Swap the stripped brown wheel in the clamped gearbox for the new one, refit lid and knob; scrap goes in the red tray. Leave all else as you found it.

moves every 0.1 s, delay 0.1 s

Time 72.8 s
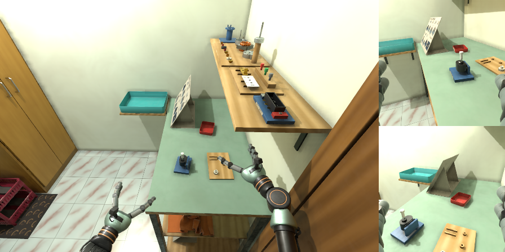C539 R548635370465507593593495536126t500425646i512574647m488574647e556634237 L444660340531507595594513468126t500575645i512426647m488426647e411625213

R500499499 L500499499
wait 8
L500498499t500499500i500501500m500501500
L497493502496499503500t500491500i500509500m500509500
L494488505491499506500t500488500i500512500m500512500
L495484508487499508500t500489500i500511500m500511500
L497481511485500509500t500492500i500511500m500511500
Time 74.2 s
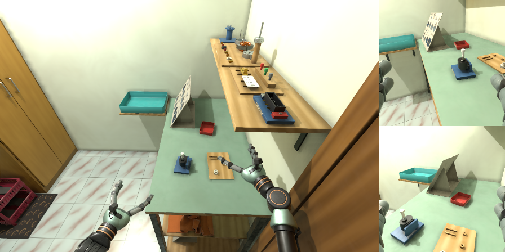C539 R548635370465507593593495536126t500425646i512574647m488574647e556634237 L443658341530514594594515468116t500567646i512434647m488434647e407623213

L501480512484501510500t500493500i500511500m500511500
L503481511485501510500t500494500i500511500m500511500
L504484508487502509500t500494500i500511500m500511500
L503487505489502507500t500494499i500511496m500511496
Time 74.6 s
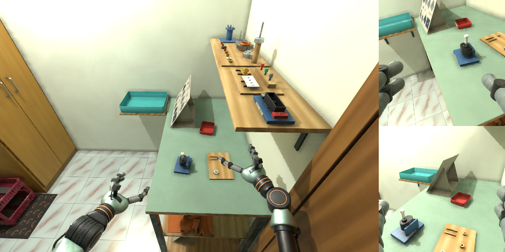C539 R548635370465507593593495536126t500425646i512574647m488574647e556634237 L443651346527539588591520464093t500557646i512447647m488447647e399621221

L501492501t500493499i500511492m500511492
L500497499498500501500t500492500i500513486m500513486
Lt500491497i500512487m500512487
Lt500491494i500511492m500511492
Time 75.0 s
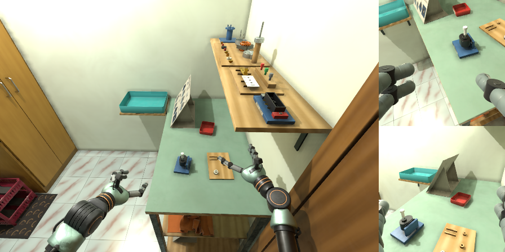C539 R548635370465507593593495536126t500425646i512574647m488574647e556634237 L443648347525549583589522460069t500550645i512463639m488463639e397621226

Lt500491490i500510496m500510496
Lt500487487i500506499m500506499
L501498499t500489490i500505500m500505500
Lt500492494i500504500m500504500
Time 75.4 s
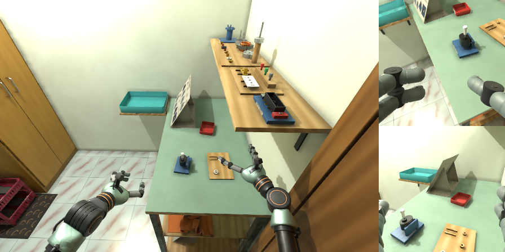C539 R548635370465507593593495536126t500425646i512574647m488574647e556634237 L443648348525549583589522460044t500536636i512475631m488475631e397621226

Lt500494498
Lt500495500
Lt500494500
hold
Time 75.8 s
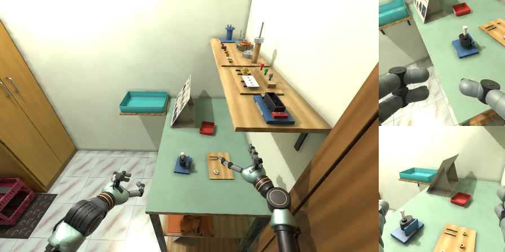C539 R548635370465507593593495536126t500425646i512574647m488574647e556634237 L443647348525549583589522460030t500526629i512479631m488479631e397621226

B500501499
B499505494
B498510488
B496515482
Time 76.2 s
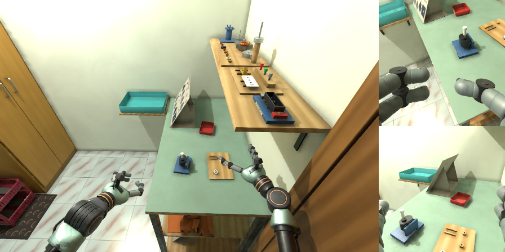C539 R548635370465507593593496536126t500425646i512574647m488574647e556634237 L443647348525549583589522460026t500522629i512479631m488479631e396621226

B495521475
L498499498 B494526469
B494531463
B493535458
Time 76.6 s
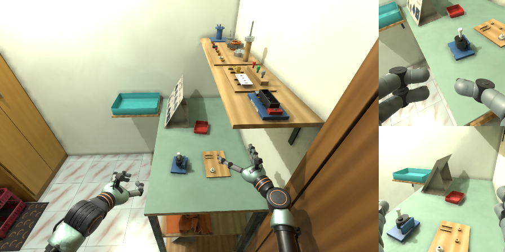C539 R548635370465507593593496536126t500425646i512574647m488574647e556634237 L443647347525549583589522460026t500522629i512479631m488479631e396621226

B492541451
B491545447
B490549442
B490552437
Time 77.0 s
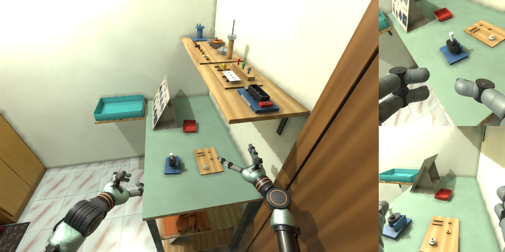C539 R548635370465507593593496536126t500425646i512574647m488574647e556634237 L443647347525549583589522460026t500522629i512479631m488479631e396621226

B490557431
B490559430
B489563425
B489565421
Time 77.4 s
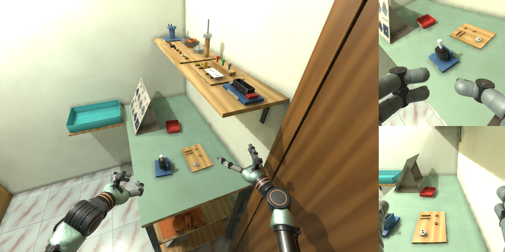C539 R548635370465507593593495536126t500425646i512574647m488574647e556634238 L443647348525549583589522460026t500522629i512479631m488479631e397622226

B488566420
B488570417
B488572415
B488573414
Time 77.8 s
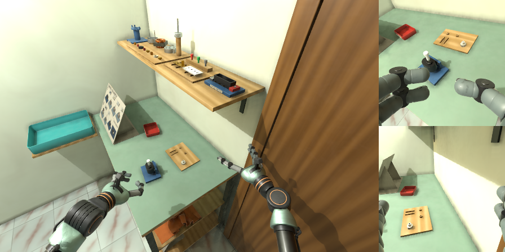C539 R548635370465507593593496536126t500425646i512574647m488574647e556634237 L443647348525549583589522460026t500522629i512479631m488479631e397622226

B488573413
B488572413
B488572413
B488571416
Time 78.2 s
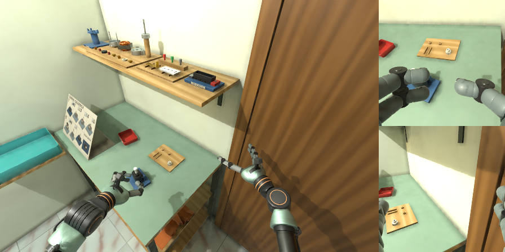C539 R548635370465507593593495536126t500425646i512574647m488574647e557634238 L443647348525549583589522460026t500522629i512479631m488479631e397622227

B489570416
B489570416
B488569418
B488566422
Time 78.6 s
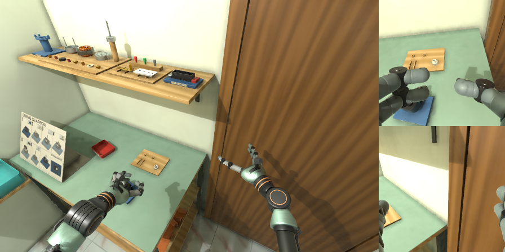C539 R548635370465507593593495536126t500425646i512574647m488574647e556634238 L443647348525549583589522460026t500522629i512479631m488479631e397622227

B489563425
B490560428
B490558430
B490554435
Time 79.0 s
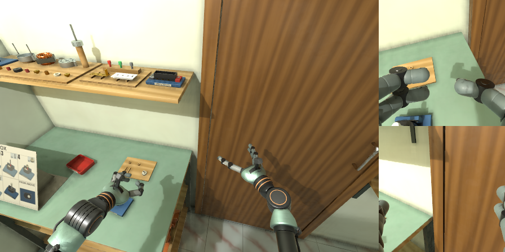C539 R548635370465507593593495536126t500425646i512574647m488574647e557634238 L443647348525549583589522460026t500522629i512479631m488479631e397622227

B491549441
B491545446
B492542450
B492536456
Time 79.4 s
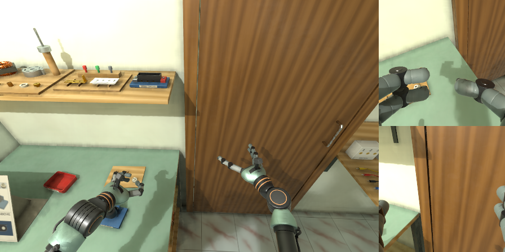C539 R548635370465507593593495536126t500425646i512574647m488574647e557634237 L443647348525549583589522460026t500522629i512479631m488479631e398622226

B493532461
B494527467
B495522474
B496517480
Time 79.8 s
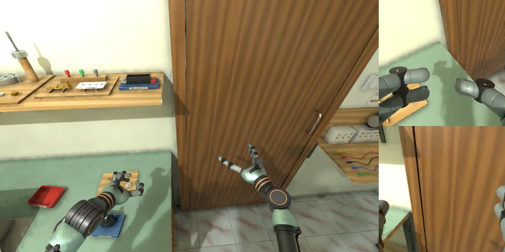C539 R548635370465507593593495536126t500425646i512574647m488574647e557634237 L444647348525549583589522460026t500522629i512479631m488479631e398622226

B498511487
B499506492
hold
hold
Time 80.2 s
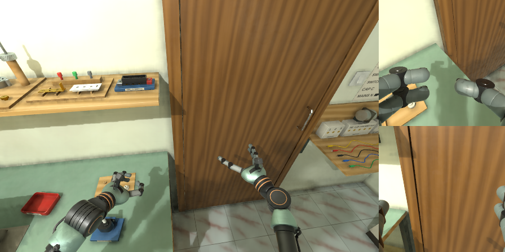C539 R548635370465507593593495536126t500425646i512574647m488574647e557634237 L444647348525549583589522460026t500522629i512479631m488479631e398622226

hold
hold
hold
hold
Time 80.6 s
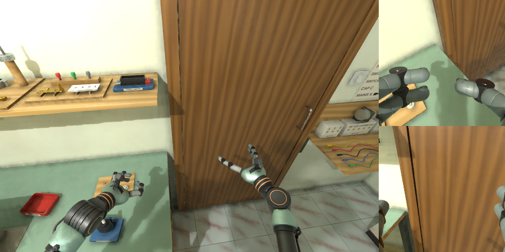C539 R548635370465507593593495536126t500425646i512574647m488574647e556634237 L443647347525549583589522460026t500522629i512479631m488479631e397621226

hold
hold
hold
R501502499e500503500 L501502499e500504500
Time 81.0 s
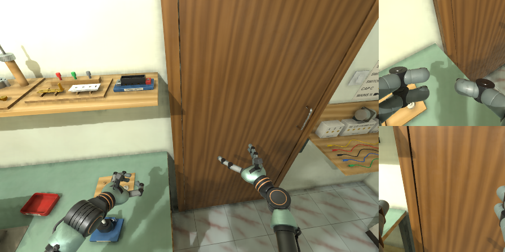C539 R548635370465507593593495536126t500425646i512574647m488574647e556634237 L443647347525549583589522460026t500522629i512479631m488479631e397621226

R500508499e500509500 L500508499e500510500
R500515499e500516500 L500515499e500517500
R500521499e500520500 L500521499e501521500
R501526499e501521500 L501525499e504523499
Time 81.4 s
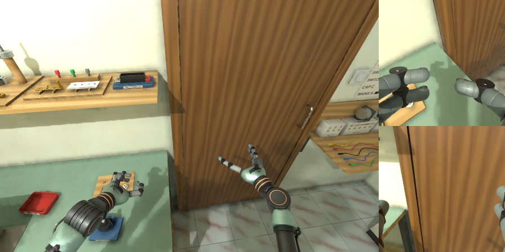C539 R548635370465507593593495536126t500425646i512574647m488574647e556634237 L443648348525549583589522460026t500522629i512479631m488479631e397622226

R501525499e501521500 L501525499e504523499
R501521498e500521500 L500522498e501522500
R500520498e500521500 L500520498e499521500
R500520499e500521501 L500519499e500521501
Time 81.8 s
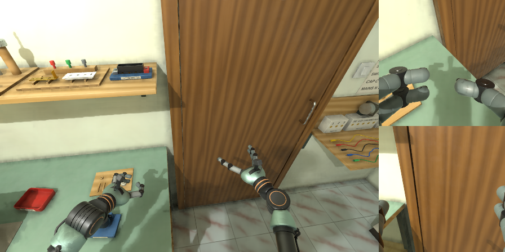C539 R548637370465507593593495536126t500425646i512574647m488574647e556634237 L443649347525549583589522460026t500522629i512479631m488479631e398622225

R500520499e500521501 L500519499e501522501
R500519499e500521501 L501519499e500521501
R500520499e500521500 L501521499e501522500
R501519499e500521501 L500520499e500521501
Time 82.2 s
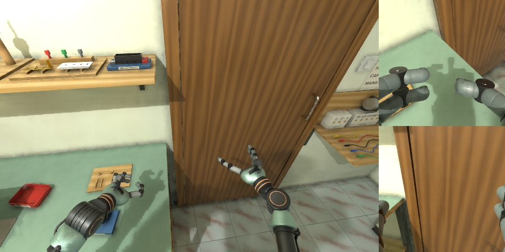C539 R548637370465507593593495536126t500425646i512574647m488574647e556634237 L443649347525549583589522460026t500522629i512479631m488479631e398622225

R501518499e500521501 L500518499e499520501
R500520499e500521500 L500519499e500521501
R500520499e500521500 L500519499e500521501
R500516499e500521500 L501516499e498520502
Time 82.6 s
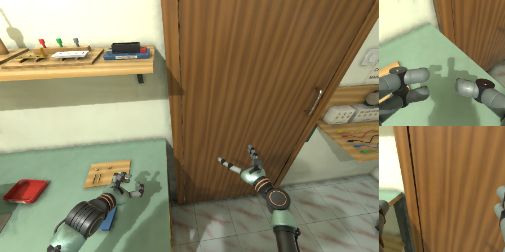C539 R548637370465507593593495536126t500425646i512574647m488574647e556634237 L443649347525549583589522460026t500522629i512479631m488479631e398622225

R501510499e500517501 L501510499e496516502
hold
L500499499
hold
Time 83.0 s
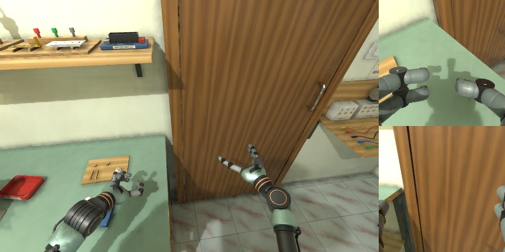C539 R548635370465507593593495536126t500425646i512574647m488574647e556634237 L443647347525549583589522460026t500522629i512479631m488479631e397621226

hold
hold
L496499500496501502500
L492497502492502504500
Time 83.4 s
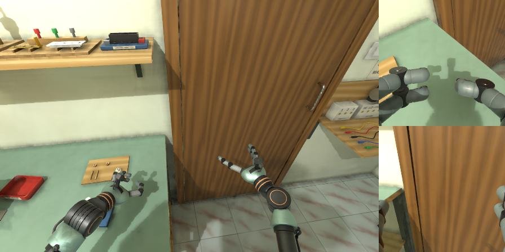C539 R548635370465507593593495536126t500425646i512574647m488574647e556634237 L443647347525550583589522460026t500522629i512479631m488479631e397621226

R500499499 L488492505488503506500
L486488505486503507500
L485486502485503508500
L485486498484503508500
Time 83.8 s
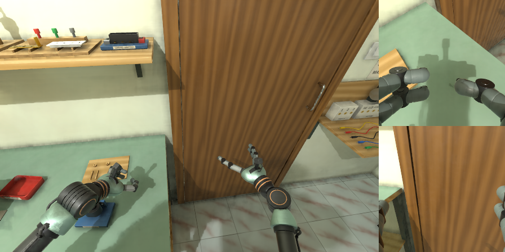C539 R548635370465507593593495536126t500425646i512574647m488574647e556634237 L438644349523566572585522452026t500522629i512479631m488479631e387616236

L484488494484503508500
L483490490484503508500
L482492487484504508500
L481493484485504508500
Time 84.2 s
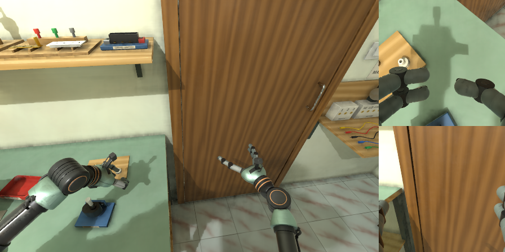C539 R548635370465507593593495536126t500425646i512574647m488574647e556634237 L431641346517583553580520444026t500522629i512479631m488479631e378606248

L480494482485503508500
L480495480484502508500
L480494479484503508500
L479493478484503508500
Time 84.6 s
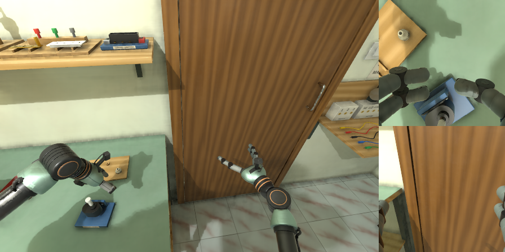C539 R548635370465507593593495536126t500425646i512574647m488574647e556634237 L422639338509594532575515436026t500522629i512479631m488479631e373597254

L479492477484503507500
L479492477485503506500
L482492479487503505500
L487493483490502504500
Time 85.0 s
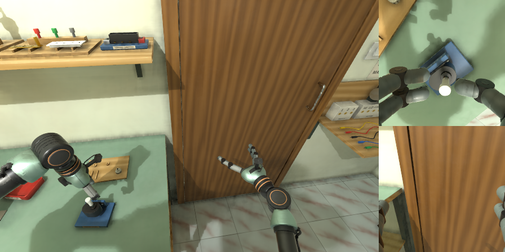C539 R548635370465507593593495536126t500425646i512574647m488574647e556634237 L412636329500599510571507430026t500522629i512479631m488479631e369588257

L493495490494501503500
hold
hold
hold
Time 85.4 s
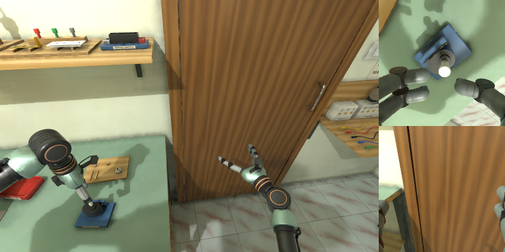C539 R548635370465507593593495536126t500425646i512574647m488574647e556634237 L410635325497600503570504429026t500522629i512479631m488479631e368586258

L501512496
L502525494500499500500
L501527495
L501520497
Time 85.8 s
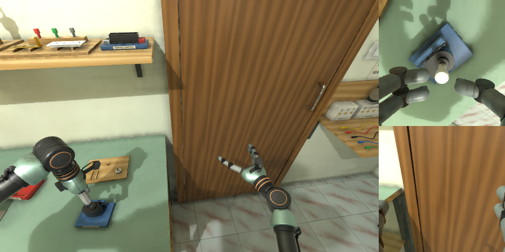C539 R548635370465507593593495536126t500425646i512574647m488574647e556634237 L410642324497600503571504429026t500522629i512479631m488479631e369590256

L501511498
hold
hold
hold
hold
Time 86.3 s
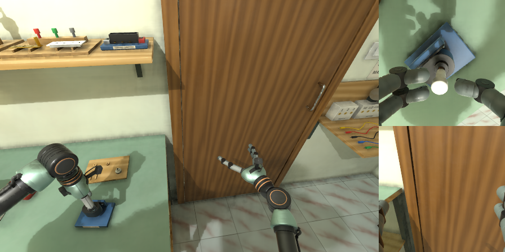C539 R548635370465507593593495536126t500425646i512574647m488574647e556634237 L410646324497600503571504429026t500522629i512479631m488479631e372595254

Lt500497500i500504500m500504500
Li500505500m500505500
Lt500497500i500505500m500505500
Lt500497500i500505500m500505500
Lt500497500i500505500m500505500
Lt500496500i500505500m500505500
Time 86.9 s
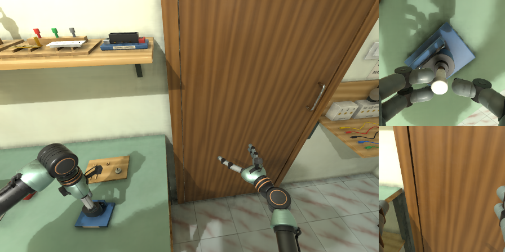C539 R548635370465507593593495536126t500425646i512574647m488574647e556634237 L410646324497600503571504429017t500519630i512484631m488484631e372595254

Lt500496500i500505500m500505500
Lt500496500i500505500m500505500
Lt500500499i500501500m500501500
Lt500497497i500502498m500502498
Lt500494495i500505496m500505496
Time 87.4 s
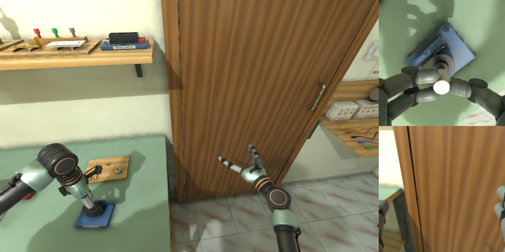C539 R548635370465507593593495536126t500425646i512574647m488574647e556634237 L410646324497600503571504429009t500516630i512489631m488489631e372595254

L501498499t500491495i500506496m500506496
L501496499t500492496
L501493499t500492496i500507497m500507497
L500491499
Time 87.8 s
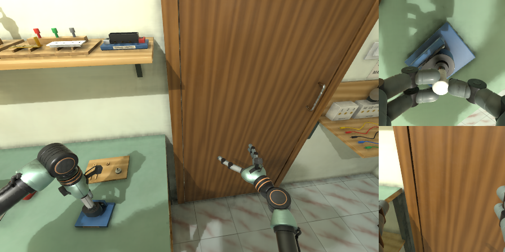C539 R548635370465507593593495536126t500425646i512574647m488574647e556634237 L410646324497600503571504429007t500514629i512490630m488490630e372595254

L500490498
L501490498
L501489499
L501490499
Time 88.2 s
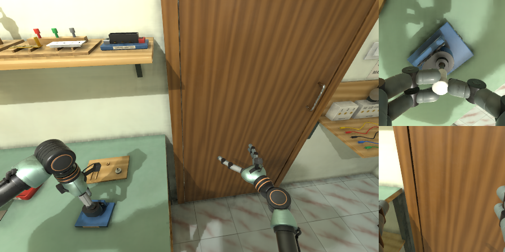C539 R548635370465507593593495536126t500425646i512574647m488574647e556634237 L410642324497600503571504429006t500514628i512491630m488491630e370591255

L500493499
hold
hold
hold
L508507490t500494497
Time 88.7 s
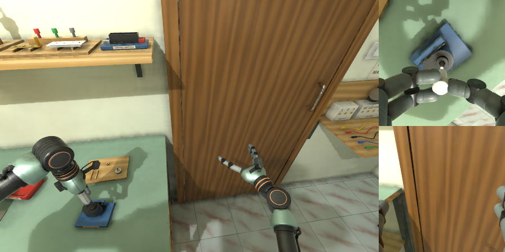C539 R548635370465507593593495536126t500425646i512574647m488574647e556634237 L410640324497600503571504429006t500514628i512491630m488491630e369589256

L516515481t500494498i500506498m500506498
L522523474t500495498i500505498m500505498
L525528470
L527533469
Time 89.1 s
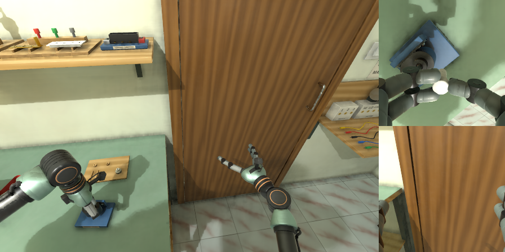C539 R548635370465507593593495536126t500425646i512574647m488574647e556634237 L417648316497600503571504429006t500514629i512491630m488491630e371594252

L525534471t500495498
L520534477i500504498m500504498
L514533483
L508524491
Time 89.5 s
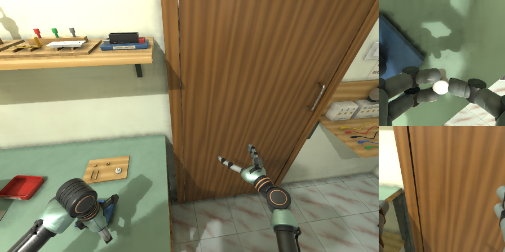C539 R548635370465507593593495536126t500425646i512574647m488574647e556634237 L426662306497600503571504429006t500514630i512491630m488491630e386615238

L503516496
L500507499
hold
hold
